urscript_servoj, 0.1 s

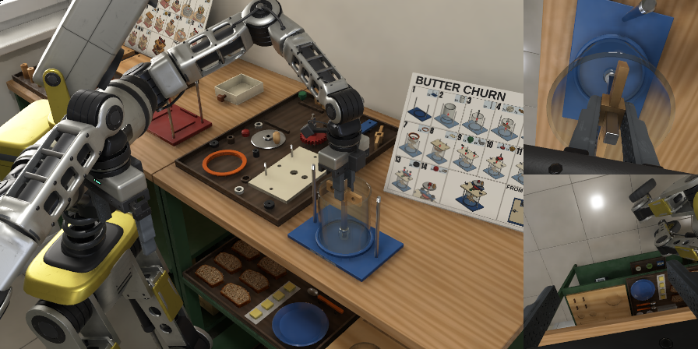R joints 117 57 -70 130 -49 111 -162, 250 -198 350, 0 0 -100, -91 41 0, 110. L joints -64 139 51 92 111 -69 15, 487 243 148, 0 0 -100, 43 90 0, 21. Torso joints 454. Base. Camera 756 -806 970, -33 75 -58, 93 35 -7
servoj([2.0391, 0.9861, -1.2140, 2.2679, -0.8497, 1.9305, -2.8253]) # right
rq_move(0) # right
servoj([-1.1097, 2.4300, 0.8877, 1.5993, 1.9288, -1.2120, 0.2606]) # left
rq_move(206) # left
set_torso([0.454])
set_base([0.000, 0.000, 0.0000])

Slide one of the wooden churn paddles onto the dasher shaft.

servoj([-1.1191, 2.4318, 0.8838, 1.5987, 1.9232, -1.2010, 0.2621]) # left
rq_move(254) # left
set_base([0.000, 0.000, 0.0003])
